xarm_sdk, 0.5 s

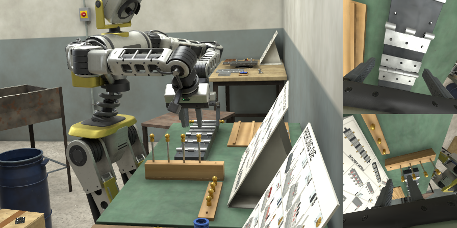R 511 -342 205, -16 51 -85, -96 -29 0, 33. L 302 174 65, 0 0 -100, -95 -30 0, 110. Base. Camera 1067 -1470 511, -47 86 -22, 88 47 -5
right.set_servo_cartesian([510.5, -342.5, 205.2, 179.9, 31.9, -73.0])
right.set_gripper_position(251)
left.set_servo_cartesian([302.2, 173.8, 64.7, -179.9, -0.1, -72.7])
left.set_gripper_position(850)
base.move(0.0, 0.0, 0.0)

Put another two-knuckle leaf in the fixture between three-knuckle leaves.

right.set_servo_cartesian([510.6, -342.2, 205.1, 180.0, 31.8, -73.0])
left.set_servo_cartesian([385.1, 219.3, 79.5, -180.5, -0.2, -73.1])
